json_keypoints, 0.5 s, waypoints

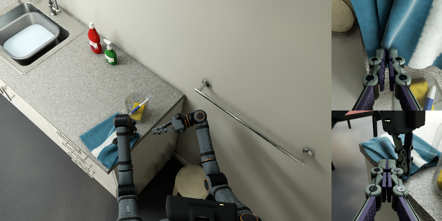R 597 85 115, -15 96 -22, 99 15 0, 0. L 631 201 30, 20 -17 -97, 67 74 1, 3. Camera -105 162 1505, 50 -8 -86, -9 -100 5
{"right": {"points": [614.6, -30.6, 141.8, 586.9, 83.5, 115.1, 606.7, 86.6, 115.1]}, "left": {"points": [607.2, 220.9, 146.3, 638.4, 209.5, 30.4, 622.9, 192.3, 30.2]}}

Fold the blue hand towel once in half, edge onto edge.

{"right": {"points": [614.7, -30.1, 142.1, 587.0, 84.0, 115.4, 606.7, 87.0, 115.5]}, "left": {"points": [597.8, 228.3, 161.9, 632.9, 210.7, 48.0, 618.7, 195.5, 47.9]}}
